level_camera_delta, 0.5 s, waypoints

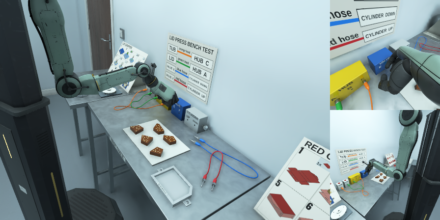R 58 548 1081, 11 87 48, 91 11 -41, 12, tips 22 34 129, 23 79 131, 8 52 90, -14 48 80. Base. Camera 641, 4 49 87, 100 -8 0

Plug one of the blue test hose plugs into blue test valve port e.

R595469342500449493501t500500500i500500500m500500499r500500499 B500500500
